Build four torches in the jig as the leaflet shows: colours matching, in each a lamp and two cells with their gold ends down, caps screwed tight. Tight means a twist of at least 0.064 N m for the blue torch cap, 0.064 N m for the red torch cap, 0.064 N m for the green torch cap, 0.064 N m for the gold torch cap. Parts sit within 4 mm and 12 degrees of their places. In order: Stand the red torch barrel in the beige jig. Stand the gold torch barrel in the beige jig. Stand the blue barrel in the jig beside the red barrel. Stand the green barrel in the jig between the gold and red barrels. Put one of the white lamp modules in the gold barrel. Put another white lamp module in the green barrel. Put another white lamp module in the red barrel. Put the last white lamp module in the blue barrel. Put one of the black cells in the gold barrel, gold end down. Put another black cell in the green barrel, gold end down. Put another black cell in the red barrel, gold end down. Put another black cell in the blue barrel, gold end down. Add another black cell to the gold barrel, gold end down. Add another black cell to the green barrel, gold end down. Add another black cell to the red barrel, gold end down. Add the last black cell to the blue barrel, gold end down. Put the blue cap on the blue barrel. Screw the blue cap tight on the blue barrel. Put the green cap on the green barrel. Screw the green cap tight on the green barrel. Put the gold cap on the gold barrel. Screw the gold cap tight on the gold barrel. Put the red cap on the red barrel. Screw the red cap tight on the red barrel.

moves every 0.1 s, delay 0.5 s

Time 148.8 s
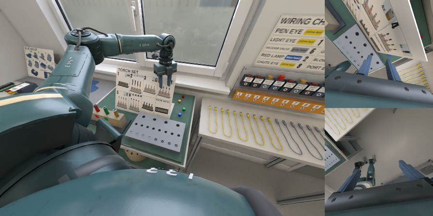C545 R624526250501600501579500439110e608490178 L512586383499600499584501554040e451526345 E538544

L510553499501480499500
L505553500501480500500e515523498
L502553500501481500500e513522498
L501549500500481500500
L500539500500481499500
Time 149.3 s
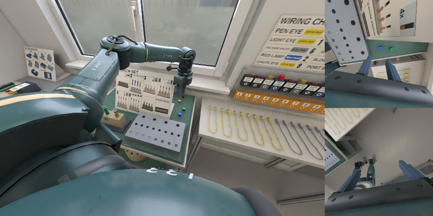C545 R624526250500600501579500439110e607490178 L532603381499600499560501580040e468534347 E538544

L499526500501482499500
L500513500501488500500
L500504500
hold
hold
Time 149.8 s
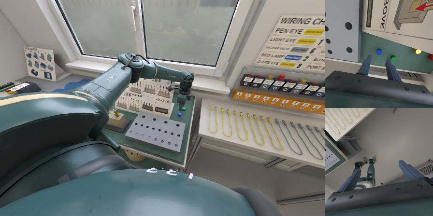C545 R624526250500600501579500439110e607490178 L535627381499600499532501595040e474544346 E538544

hold
hold
L500507500
L500514500
L500518500
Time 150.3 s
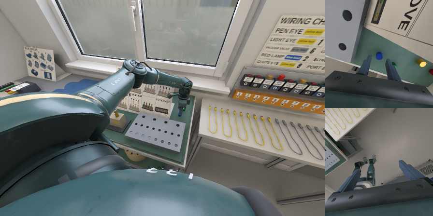C545 R624526250500600501579500439110e608490178 L534634381500600500514500599040e476548346 E538544

L500515501
L500509500
L500503500
hold
L500500500500500500476
hold
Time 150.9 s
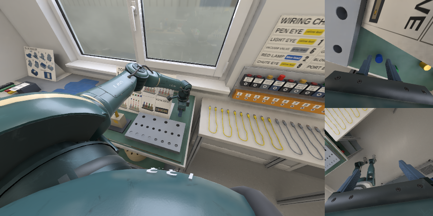C545 R624526250500600501579500439110e607490178 L534641381500600500514500599040e478552345 E538544

L500500500
hold
hold
hold
L500500500500500500494
